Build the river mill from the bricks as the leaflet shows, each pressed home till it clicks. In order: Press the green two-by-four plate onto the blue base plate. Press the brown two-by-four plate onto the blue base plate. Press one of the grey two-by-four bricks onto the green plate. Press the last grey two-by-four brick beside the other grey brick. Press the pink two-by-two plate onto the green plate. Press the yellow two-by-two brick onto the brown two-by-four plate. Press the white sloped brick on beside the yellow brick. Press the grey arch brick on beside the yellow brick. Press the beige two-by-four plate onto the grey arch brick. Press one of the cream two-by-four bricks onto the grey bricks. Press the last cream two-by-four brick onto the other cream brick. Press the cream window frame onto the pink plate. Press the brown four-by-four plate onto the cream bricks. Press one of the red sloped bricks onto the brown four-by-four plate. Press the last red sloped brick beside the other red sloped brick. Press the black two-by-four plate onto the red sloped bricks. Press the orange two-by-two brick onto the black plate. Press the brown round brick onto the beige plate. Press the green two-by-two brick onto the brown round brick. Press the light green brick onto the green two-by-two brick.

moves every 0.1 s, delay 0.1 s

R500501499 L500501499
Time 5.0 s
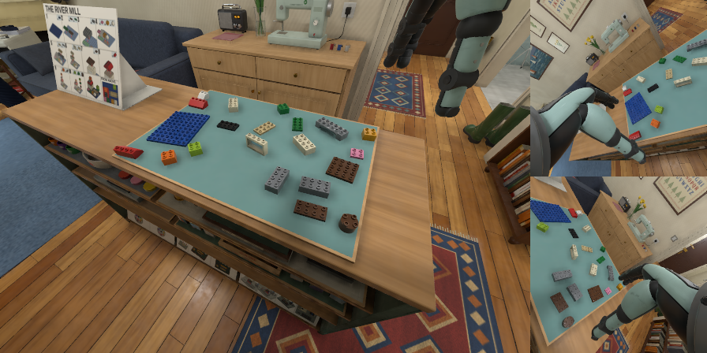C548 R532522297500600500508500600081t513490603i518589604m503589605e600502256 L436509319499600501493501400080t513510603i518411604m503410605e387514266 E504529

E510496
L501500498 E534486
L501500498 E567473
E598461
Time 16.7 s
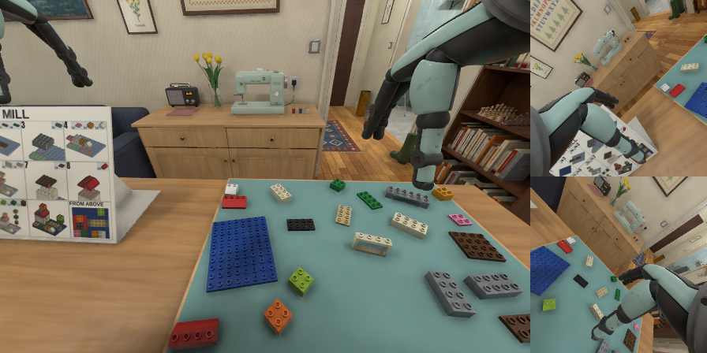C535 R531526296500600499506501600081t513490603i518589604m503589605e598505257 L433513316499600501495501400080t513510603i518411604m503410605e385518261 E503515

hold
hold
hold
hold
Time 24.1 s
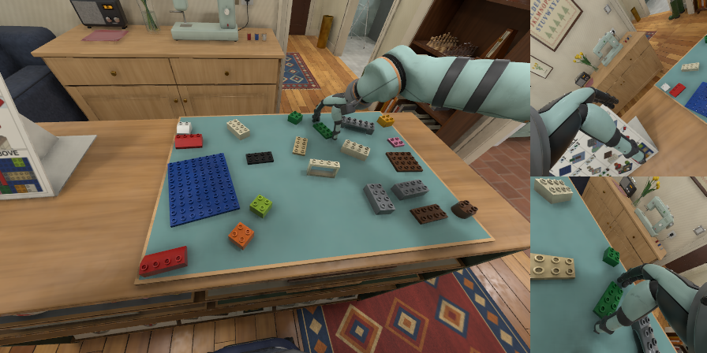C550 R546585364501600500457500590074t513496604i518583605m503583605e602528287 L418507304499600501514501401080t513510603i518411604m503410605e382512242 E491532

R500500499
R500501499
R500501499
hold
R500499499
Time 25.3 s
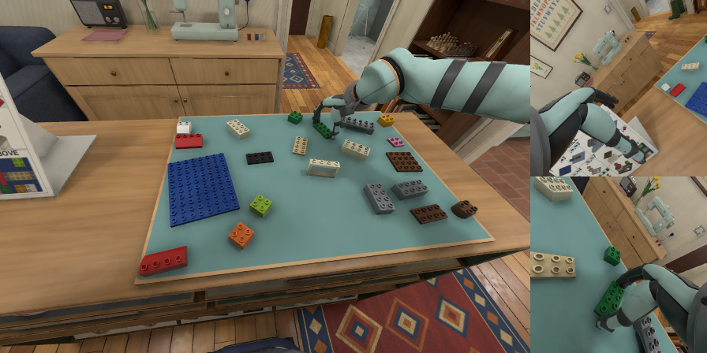C550 R545586364500600500457500590064t513501604i518577605m504579605e602528287 L418507304499600501514501401080t513510603i518411604m503410605e382513242 E491532

Ri500494500m500495500
Rt500506500i500494500m500495500
Rt500505500i500494500m500495500
Rt500505500i500494500m500495500
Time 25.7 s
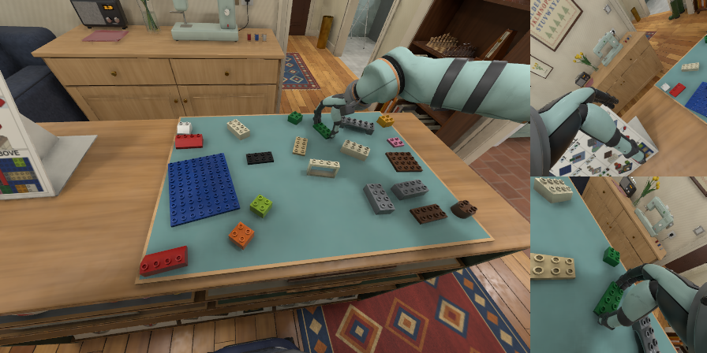C550 R545585364500600500457500590055t513506604i518572605m504574605e602528287 L418507304499600501514501401080t513510603i518411604m503410605e382513242 E491532

Rt500505500i500495500m500495500
Rt500501500i500501500m500495500
Rt500494500i500508500m500505500
Rt500487500i500514500m500512500
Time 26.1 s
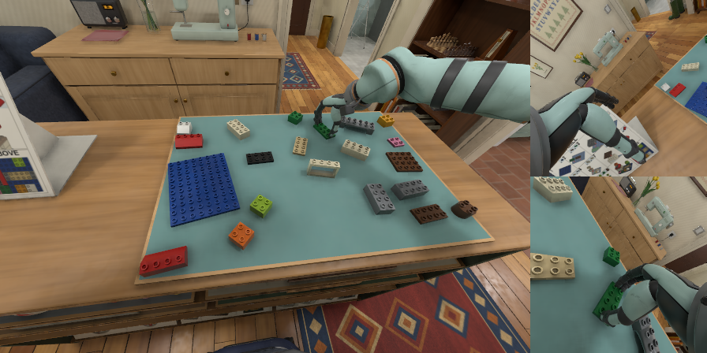C550 R545585364500600500457500590047t513510604i518568605m504570605e602528287 L418507304499600501514501401080t513510603i518411604m503410605e382513242 E491532

Rt500486500i500513500m500513500
Rt500491500i500507500m500508500
Rt500497500
hold
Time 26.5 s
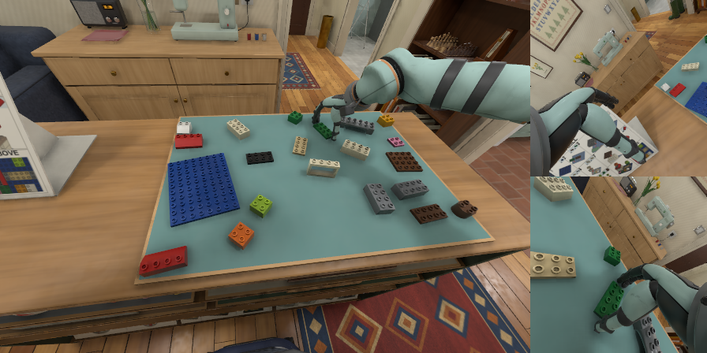C550 R545586364501600500457500590072t513497604i518581605m504582605e602528287 L418507304499600501514501401080t513510603i518411604m503410605e382513242 E491532

hold
hold
hold
R500499499
R500500499
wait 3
Rt500503500i500497500m500496500
Rt500505500i500494500m500494500
hold
Rt500501500i500499500m500499500
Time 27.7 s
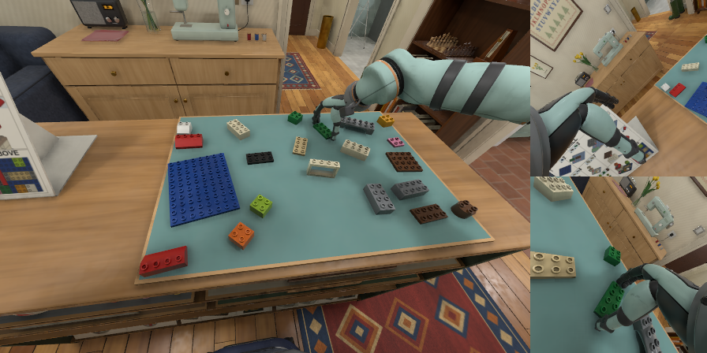C550 R545586364500600500457500590066t513500605i518578605m504579605e602528287 L418507304499600501514501401080t513510603i518411604m503410605e382513242 E491532

Rt500506501i500496501m500497501
Rt500510500i500493500m500496500
Rt500511500
hold
R501500499t500504500i500498500m500498500
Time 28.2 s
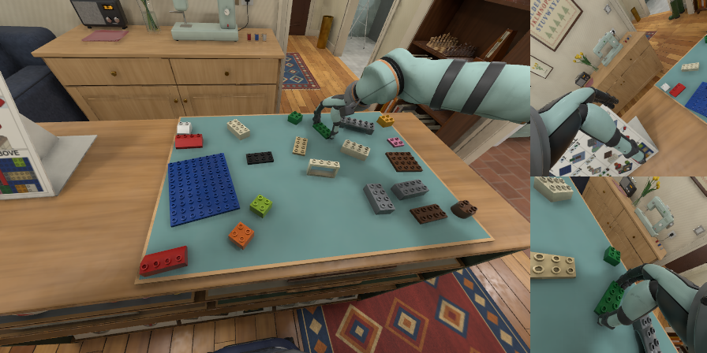C550 R545585364500600500457500590055t513506605i518573605m504575605e602528287 L418507304499600501514501401080t513510603i518411604m503410605e382513242 E491532

R501500499t500499500i500501500
R501498499t500497500i500502500m500500501
R501495499t500496500i500503500
R500492499m500501500
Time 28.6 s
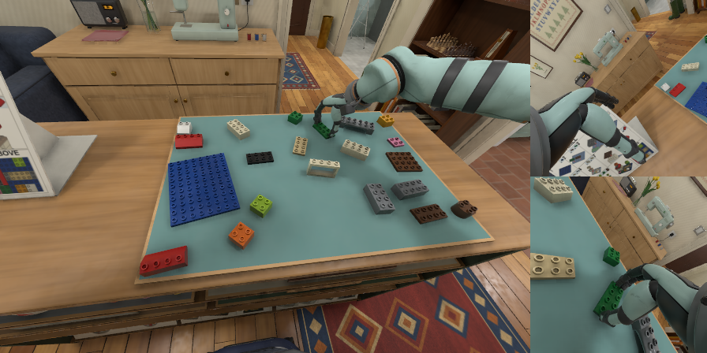C550 R546585364501600500457500590051t513509605i517572605m504574605e602528287 L418507304499600501514501401080t513510603i518411604m503410605e382513242 E491532

R500491499t500497500i500502500m500501500
R500491498t500497500
R501493498t500496500i500502500m500501500
R501495499
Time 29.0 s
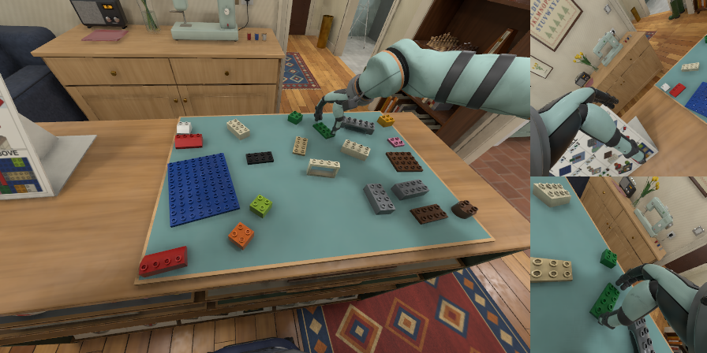C550 R546582364501600500457500590057t513506605i517574605m504575605e602527286 L418507304499600501514501401080t513510603i518411604m503410605e382512242 E491532

R500496499
R500497499
R500498499
hold
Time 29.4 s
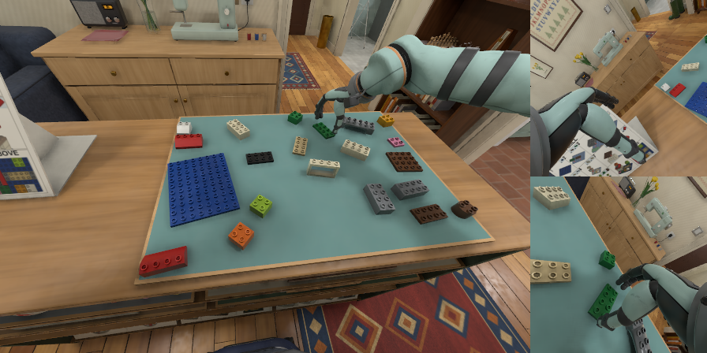C550 R546581364501600500457500590060t512503605i518575605m504576605e602527286 L418507304499600501514501401080t513510603i518411604m503410605e382512242 E491532

hold
Ri500501500
Rt500497500i499505500m500490499
Rt500492500i497508500m500471485
Rt501490499i496511499m501465469
Rt500491499i496507499m502472460
Rt500493498
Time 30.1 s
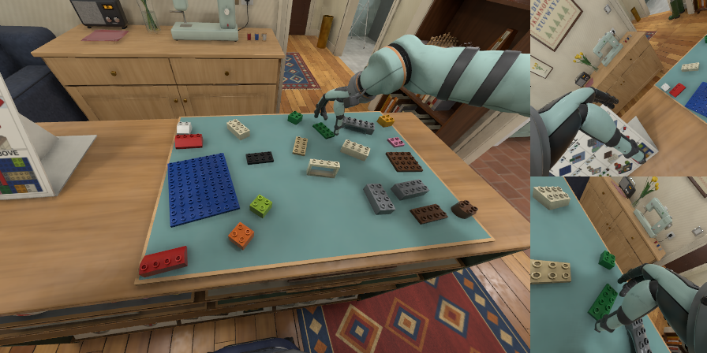C550 R546581364501600500457500590058t512496605i515584605m504549592e602527286 L418507304499600501514501401080t513510603i518411604m503410605e382512242 E491532

Rt500496499i499502499
hold
hold
Ri500501500
